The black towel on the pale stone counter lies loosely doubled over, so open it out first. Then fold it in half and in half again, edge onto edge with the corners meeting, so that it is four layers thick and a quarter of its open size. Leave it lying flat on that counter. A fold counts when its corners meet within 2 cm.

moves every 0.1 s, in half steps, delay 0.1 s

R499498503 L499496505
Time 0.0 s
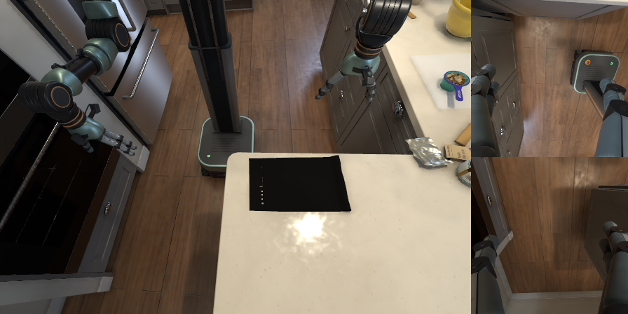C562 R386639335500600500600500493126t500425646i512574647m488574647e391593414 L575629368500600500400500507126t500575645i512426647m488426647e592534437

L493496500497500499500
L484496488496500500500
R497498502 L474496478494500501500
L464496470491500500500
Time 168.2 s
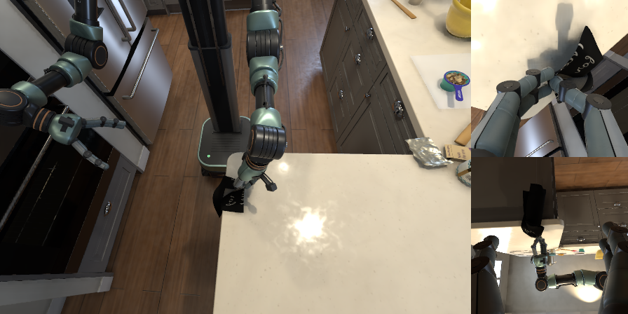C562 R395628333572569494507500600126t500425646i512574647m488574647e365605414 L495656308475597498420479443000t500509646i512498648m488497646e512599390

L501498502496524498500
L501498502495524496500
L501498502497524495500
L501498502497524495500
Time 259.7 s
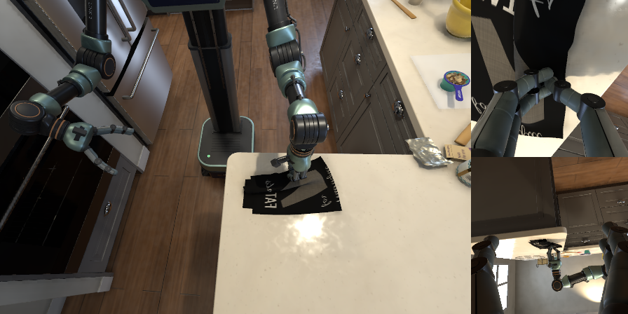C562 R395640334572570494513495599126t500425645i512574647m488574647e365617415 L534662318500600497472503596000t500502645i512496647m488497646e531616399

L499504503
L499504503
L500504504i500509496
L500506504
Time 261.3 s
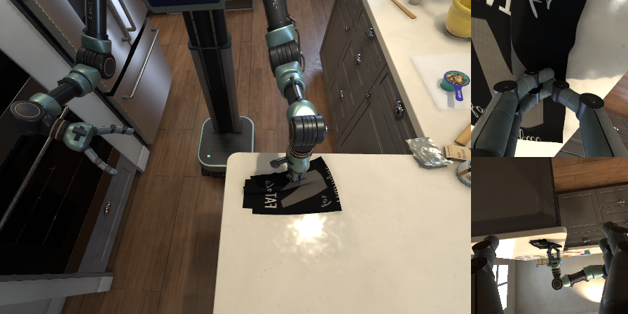C562 R395640334572570494513495599126t500425645i512574647m488574647e365617415 L533664318500600497472503596000t500500644i512497646m488499645e531616400

L503500510500506500500
L504500511500508500500
L504502511500508500500
L503502514501508502500
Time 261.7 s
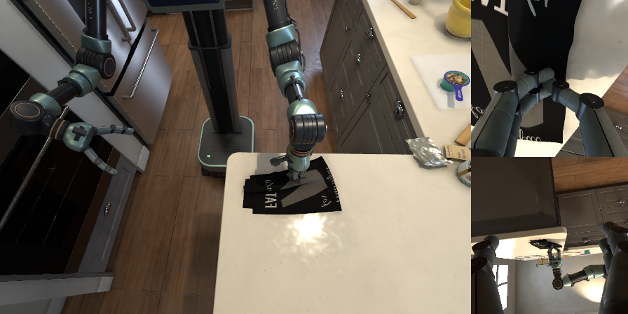C562 R395640334572569494513495599126t500425645i512574647m488574647e365616415 L534664320500600496476503597000t500500644i512497646m488499645e532617401

L503500514501510502500
L505500513500510500500
L505502513500510500500
L505502513500510500500
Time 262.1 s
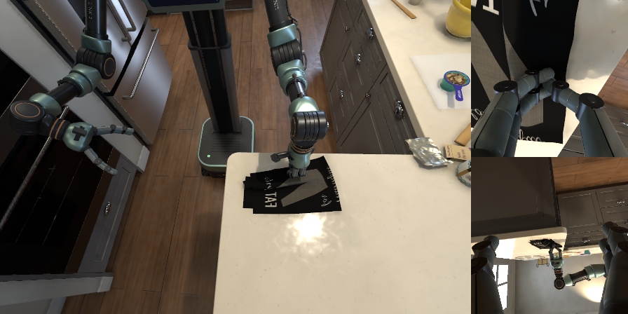C562 R395640334572570494513495599126t500425645i512574647m488574647e365616415 L534664322499600496483503598000t500500644i512498646m488498645e533618403

L505500513500510500500
L505500513502508499500
L505502513502508499500
L504502511500510500500
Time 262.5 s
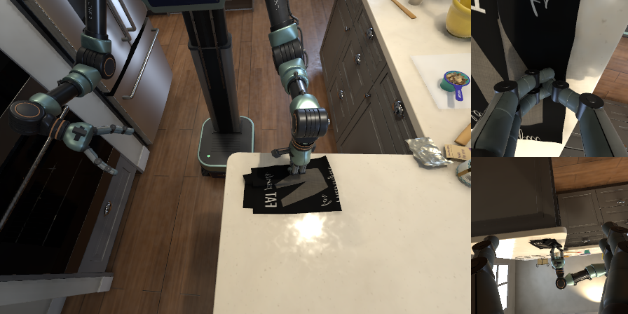C562 R395640334572570494513495599126t500425645i512574647m488574647e365616415 L535664324499600497490503599000t500500644i512498646m488498645e535618405

L505500513500510500500
L505500513500508500500
L506502510500508500500
L505502509500506500500
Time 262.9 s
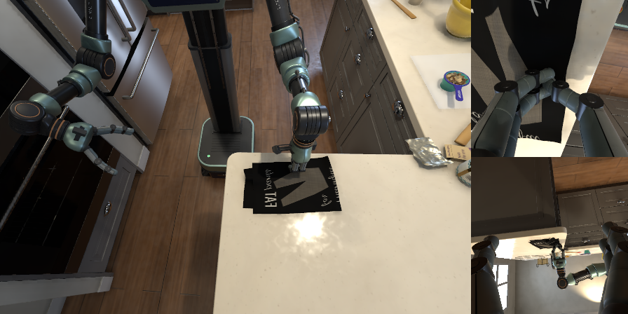C562 R395640334572569494513495599126t500425645i512574647m488574647e365616415 L536664326499600497496503600000t500499644i512498646m488498645e536619407

L504500507500504500500
hold
hold
hold
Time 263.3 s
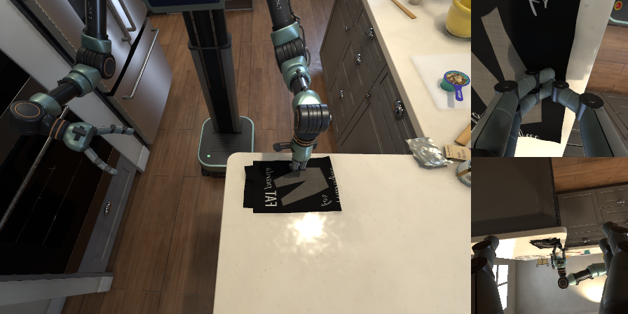C562 R395640334572570494513495599126t500425645i512574647m488574647e365616415 L537664327499600497500503600000t500499644i512498646m488498645e537619408

hold
L502502503500502500500
L503502505500504500500
L505500509500506500500
L503500510500506500500
L503502510501506502500
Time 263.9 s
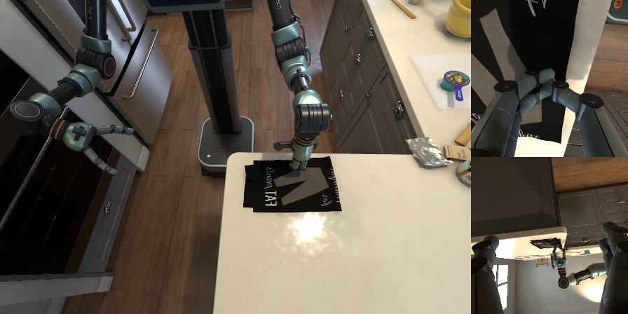C562 R395640334572569494513495599126t500425645i512574647m488574647e365616415 L537664328499600497502504600000t500499644i512498646m488498645e538619409

L505502509501506502500
hold
L503500505500502500500
hold
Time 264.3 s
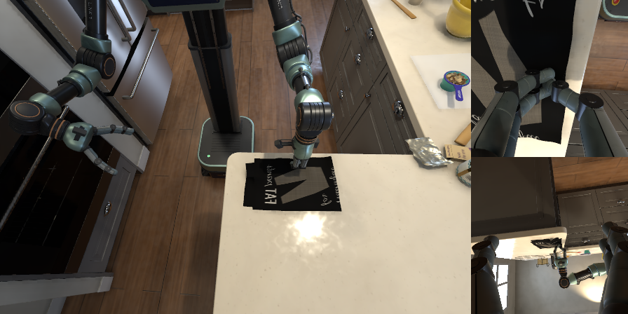C562 R395640334572569494513495599126t500425645i512574647m488574647e365616415 L538664329498600497506503600000t500499644i512498646m488498645e539619409

hold
hold
hold
L499484503
L494472506
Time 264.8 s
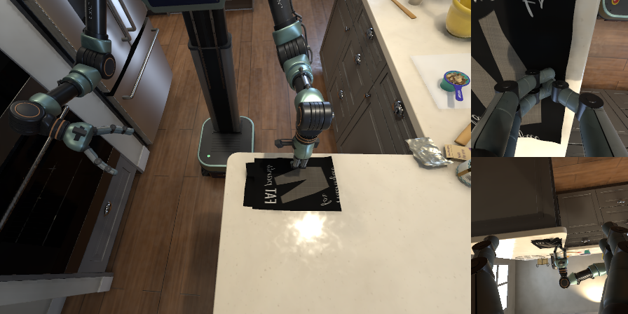C562 R395640334572570494513495599126t500425645i512574647m488574647e365616415 L538664329498600497507503600000t500499644i512498646m488498645e539619410

L483466507
L471466510
L450470513
L430478515t500506502i500497501m500498501
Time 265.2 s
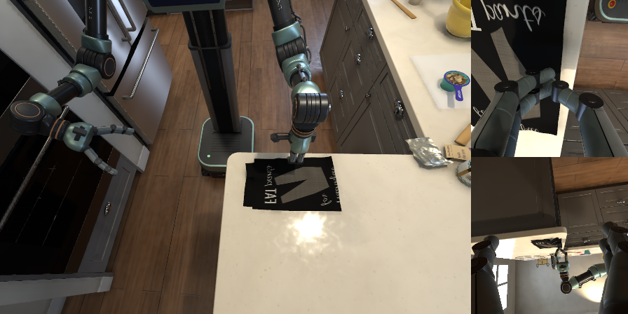C562 R395640334572570494513495599126t500425645i512574647m488574647e365616415 L533657330498600497507503600000t500499644i512499646m488498645e538620410

L426488515501500497500
L430494515t500504502i500498501
L435500514t500500499i500501499m500502499
L440506511t500499499i500502499
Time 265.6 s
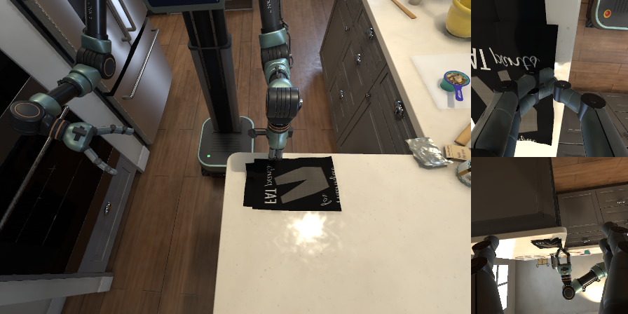C562 R395640334572570494513495599126t500425645i512574647m488574647e365616415 L518655333500600497507503600000t500502644i512497646m488497646e525624410

L452508509i500501499
L467506507501500497500t500496498i500504498m500504498
L482502505m500505498
Lt500495498i500504498
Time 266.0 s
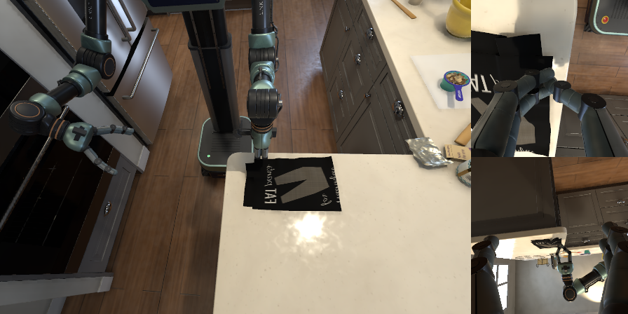C562 R395640334572570494513495599126t500425645i512574647m488574647e365616415 L508657335501600497507503600000t500501643i512498645m488498646e514625412

Lt500496498
hold
Lt500497499i500503499m500503499
hold
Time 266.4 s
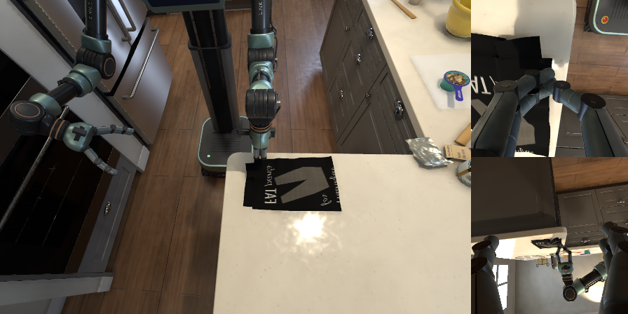C562 R395640334572569494513495599126t500425645i512574647m488574647e365616415 L508657335501600497507503600000t500501644i512498646m488498646e513625412

L501498502
L503498501t500499499i500502499m500502499
Lt500501500i500501499m500501499
Lt500500499m500502499
Lt500497499i500503499m500504499
Lt500494498i500505498m500505498
Lt500494498m500505498
Lt500499500i500501499m500501499
Lt500502501i500499500m500500499
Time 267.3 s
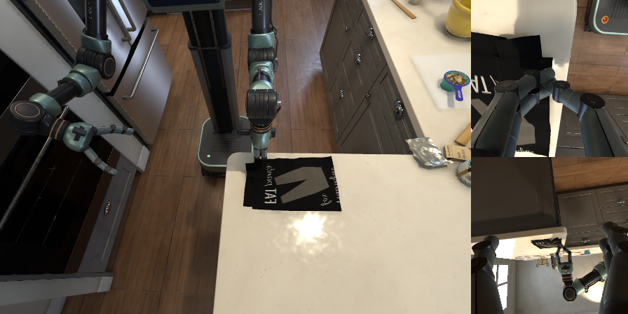C562 R395640334572570494513495599126t500425645i512574647m488574647e365616415 L508657335501600497507503600000t500501644i512498646m488497646e513625412

Lm500500499
Lt500500499i500501499m500502499
Lt500498499i500503499m500504499
Lt500496498i500504498m500505498
Lt500495498i500505498m500505498
Lt500497499i500503499m500503499
Lt500498499
Lt500499499i500502499m500502499
Lt500500499i500501499m500502499
Lt500499500i500502499
Lt500496498i500503498m500504498
Lt500495498i500505498m500505498
Lt500497499i500503499m500503499
Lt500497499m500504499
Lt500498499i500502499m500502499
Lt500500501i500501499m500501499
Lt500501500i500500499
Lt500499500i500501499
Lm500502499
Lt500497498i500504498m500504498
Lt500498499i500503499m500503499
hold
Lt500497498i500504498m500505498
Lt500498499i500503499m500504499
hold
Lt500497499i500503499m500504499
Lt500499500i500502499m500502499
Lt500499500i500501499m500501499
Lt500501500i500500499m500500499
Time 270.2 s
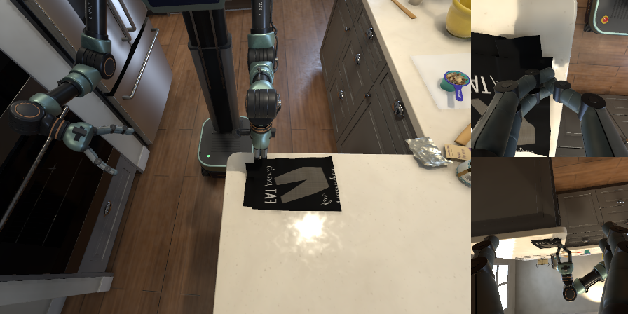C562 R395640334572569494513495599126t500425645i512574647m488574647e365616415 L508657335501600497507503600000t500502644i512498646m488498646e513625412

Li500501500
Lt500498499i500502499m500503499
Lt500495498i500505498m500505498
Li500504498
Lt500497499i500503499m500503499
Lt500499500i500502499m500502499
hold
Lt500500499i500501499m500501499
Lt500501500
Lt500499499i500502499m500502499
Lt500494498i500505498m500506498
Lt500494497m500506497
Lt500496498i500504498m500505498
Lt500499500i500502499m500502499
Lt500498500m500503499
Lt500498499
Lt500499499i500501499m500502499
Lt500501500i500501500m500501499
Lt500499500i500502499m500502499
Lt500497498i500504498m500504498
Lt500497499i500503499
Lt500498499m500503499
Lt500497498i500504498m500504498
Lt500498499i500502499m500503499
hold
Lt500496498i500504498m500504498
Lt500497499i500503498
Lm500503498
Lt500496498m500504498
hold
Li500504498
Lt500496498m500505498
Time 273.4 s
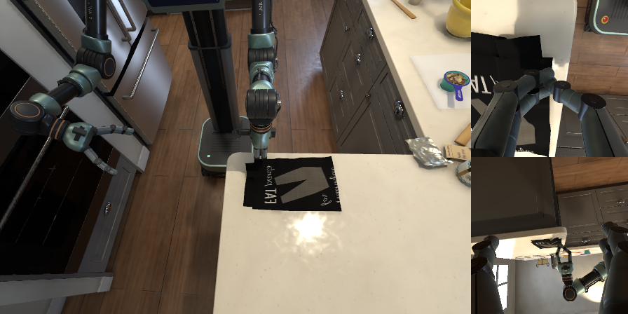C562 R395640334572569494513495599126t500425645i512574647m488574647e365616415 L508657335501600497507503600000t500501643i512498646m488498646e513625412

Li500505498
hold
Li500504498
Lm500504498
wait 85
L501508502
L501516502
L501520502
L501518502
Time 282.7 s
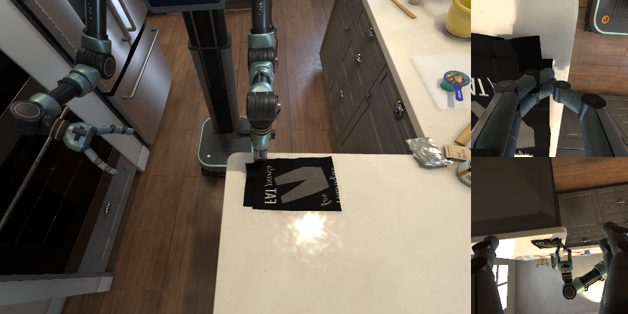C562 R395640334572569494513495599126t500425645i512574647m488574647e365616415 L508659335501600497507503600000t500501643i512498646m488498646e513626412

L499510503
hold
hold
hold
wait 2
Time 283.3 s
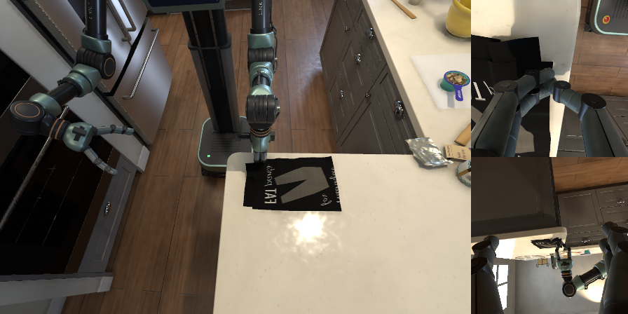C562 R395640334572570494513495599126t500425645i512574647m488574647e365616415 L508661335501600497507503600000t500501643i512498646m488498646e513626413

hold
L501500502
L501502502
L501504502
L501504502
L500504500
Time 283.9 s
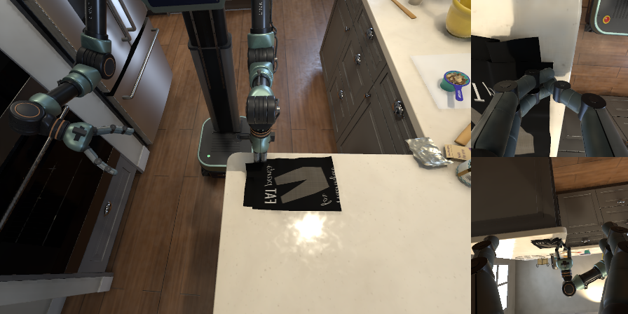C562 R395640334572569494513495599126t500425645i512574647m488574647e365616415 L508662335501600497507503600000t500501643i512498646m488498646e513626413

L500506500
L501506502
L501506502
L501504502
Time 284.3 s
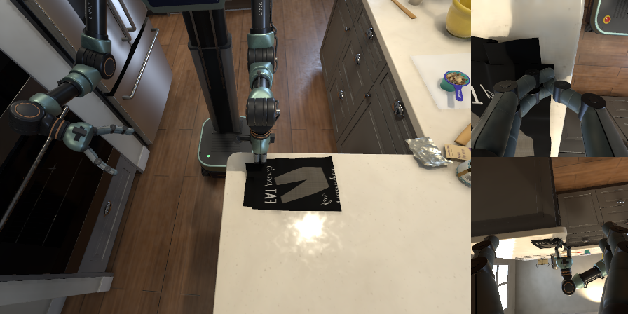C562 R395640334572569494513495599126t500425645i512574647m488574647e365616415 L508664335501600497507503600000t500501643i512498646m488498646e513626413

L502504503t500489495i500508496m500508496
L502506503
L501498502t500490496
hold
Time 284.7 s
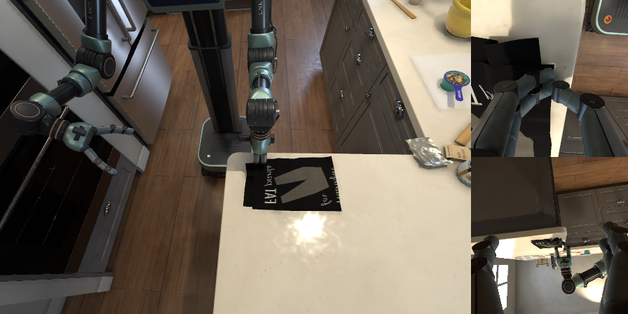C562 R395640334572569494513495599126t500425645i512574647m488574647e365616415 L508664335501600497507503600000t500500643i512498645m488498645e513626413

hold
hold
Lt500491495
hold
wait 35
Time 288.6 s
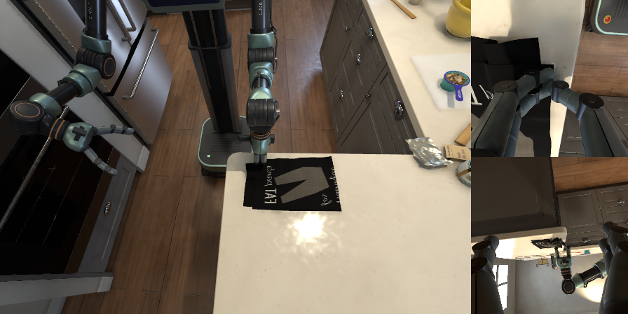C562 R395640334572569494513495599126t500425645i512574647m488574647e365616415 L508664335501600497507503600000t500499644i512498645m488498646e513626413

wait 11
L502500503
L498500504
L496500505
L494502506
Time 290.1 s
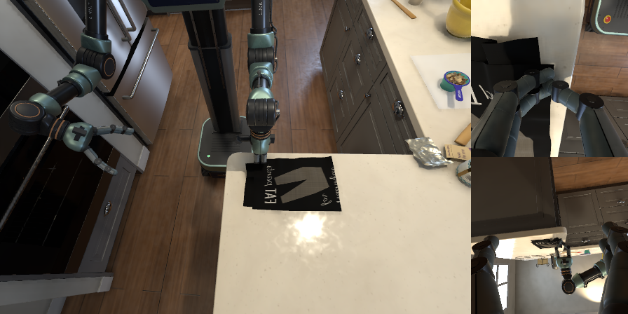C562 R395640334572570494513495599126t500425645i512574647m488574647e365616415 L508664335501600497507503600000t500499644i512498645m488498646e513626413

L494502506
L494500506
L493500504
L493500504
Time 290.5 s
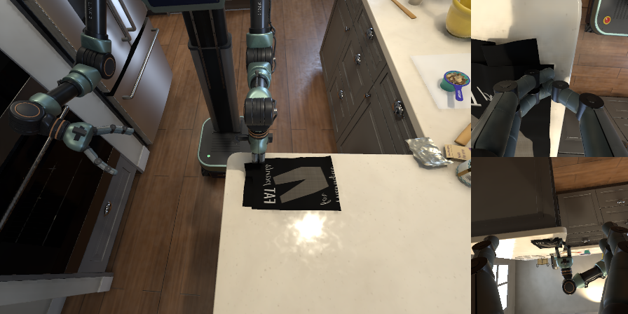C562 R395640334572570494513495599126t500425645i512574647m488574647e365616415 L506664335501600497507503600000t500499644i512498645m488498646e511626414

L493502504
hold
L499500503
hold
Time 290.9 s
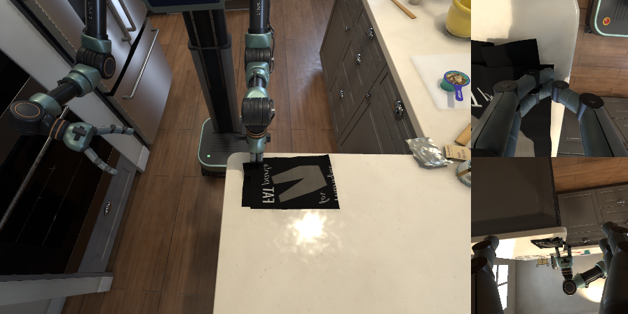C562 R395640334572569494513495599126t500425645i512574647m488574647e365616415 L505664336501600497507503600000t500499643i512498645m488498645e510626414

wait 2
L501490502
L501480502
L503474501
L503474501
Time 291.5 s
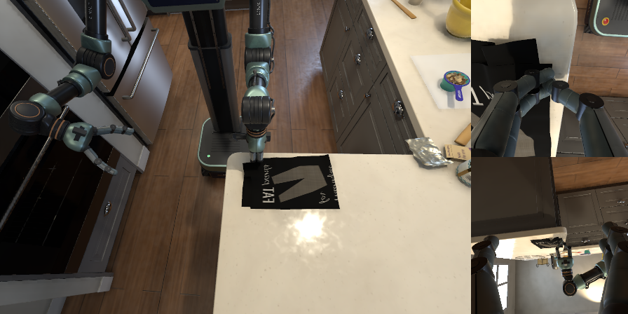C562 R395640334572569494513495599126t500425645i512574647m488574647e365616415 L505662336501600497507503600000t500499643i512498646m488498646e510626414

L502484499
Lt500504501i500499500m500499500
hold
Lt500502501i500501500m500501500
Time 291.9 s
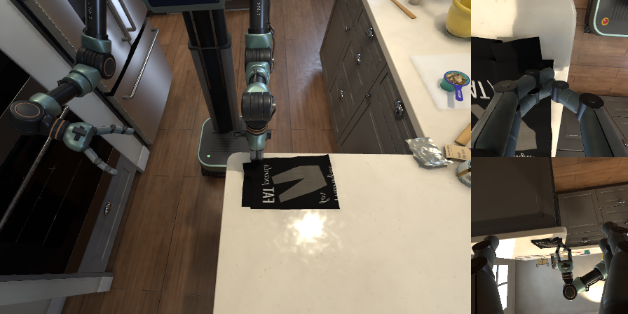C562 R395640334572569494513495599126t500425645i512574647m488574647e365616415 L505659335501600497507503600000t500500644i512498646m488498646e510626413

L502498503t500496498i500505498m500505498
hold
Lt500499500i500502499m500503499
L502496499t500502501i500499500m500499500
L504494495498500501500t500521505i500481504m500481504
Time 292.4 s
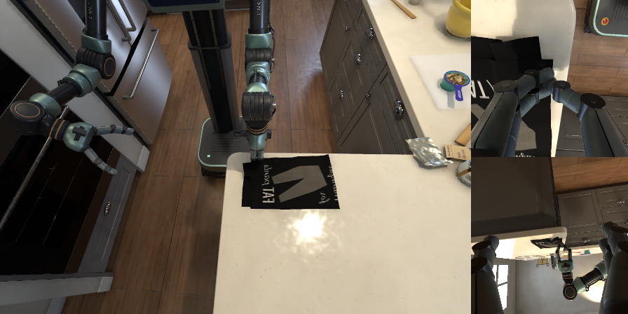C562 R395640334572570494513495599126t500425645i512574647m488574647e365616415 L505659336501600497507503600000t500501644i512497646m488497646e510626413

L507490489t500544504i500463504m500463504
L511484482t500550503i500450501m500450501
L514484476498502501500t500539498
L517486474t500523496i500474496m500474496
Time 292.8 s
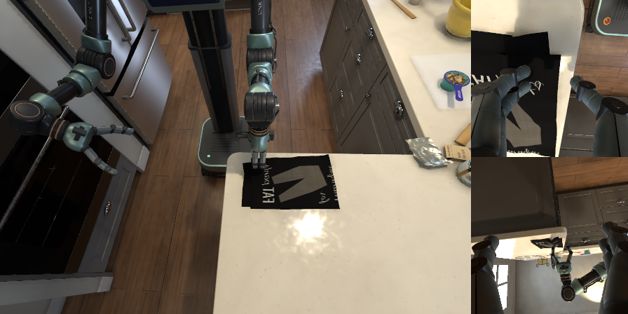C562 R395640334572569494513495599126t500425645i512574647m488574647e365616415 L507657332500600497507503600066t500543649i512460650m488460650e512625410

L517488474498500501500m500488497
L517490474t500505499
L516492472498500501500
L515496470
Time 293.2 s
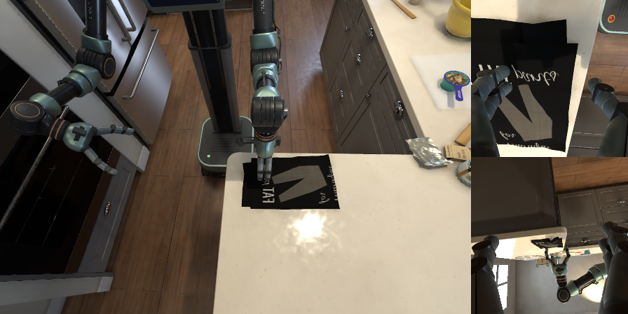C562 R395640334572570494513495599126t500425645i512574647m488574647e365616415 L511655326500600496507504600099t500559645i512442647m488443647e515622405

L517500469500500500500
L518500467502500499500
L517500465
L515502470503500501500
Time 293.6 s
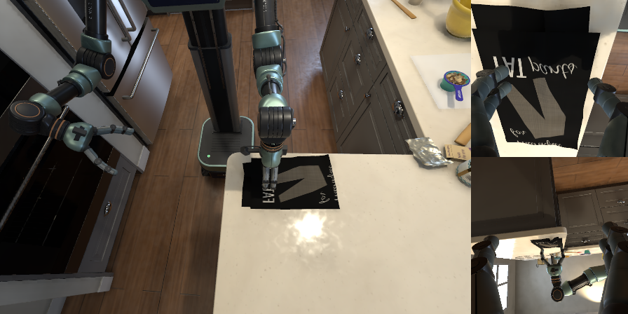C562 R395640334572570494513495599126t500425645i512574647m488574647e365617415 L514655318500600497507503600100t500559646i512442646m488442647e517617398

L511508480503500501500
L507514492
L503518498500500500500
L501520502
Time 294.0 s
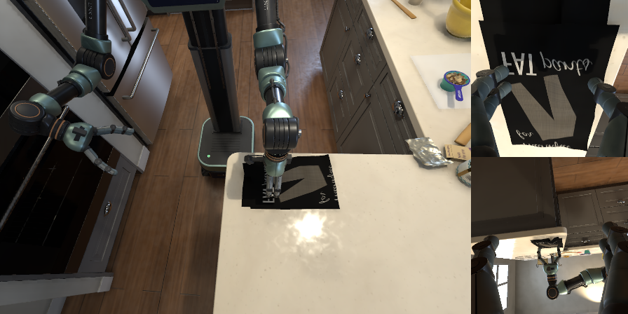C562 R395640334572570494513495599126t500425645i512574647m488574647e365617415 L516658314499600498507502600100t500559646i512442646m488442647e518613393

L499516503
hold
L501500502502500499500
L501498502
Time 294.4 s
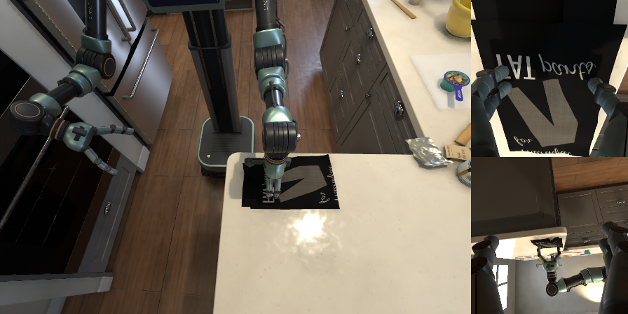C562 R395640334572570494513495599126t500425645i512574647m488574647e365617415 L516661314499600499507501600100t500559646i512442646m488442647e518614394

hold
hold
L499500503
L499504503
L502506503
